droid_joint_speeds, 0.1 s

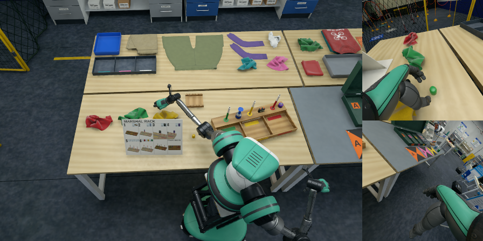R joints 50 37 -25 130 40 -114 45, 451 -168 256, 0 0 -100, 100 0 0, 96, tips 15 -12 123, 21 106 124, 4 106 125, -13 107 122, -28 104 102. L joints -3 43 118 63 143 70 -103, -233 834 73, 0 43 -91, 100 0 0, 45, tips 14 -17 124, 24 -77 125, 7 -77 125, -10 -40 66, -21 -39 60. Torso joints 259. Base. Camera -443 -362 1725, 17 51 -84, 95 -31 0

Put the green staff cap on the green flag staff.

[0.00, 0.00, 0.00, 0.00, 0.00, 0.00, 0.00, 0.00, 0.000, 0.000, 0.000, 0.000, 0.000, 0.000, 0.000, 0.000, 0.000, 0.000, 0.000, 0.000, 0.000, 0.000, 0.000, -0.07, 0.09, 0.03, -0.34, -0.05, -0.18, 0.16, 0.53, 0.000, 0.000, 0.000, 0.000, 0.000, 0.000, 0.000, 0.000, 0.000, 0.000, 0.000, 0.000, 0.000, 0.000, 0.000, 0.000, 0.000, 0.000, 0.00]
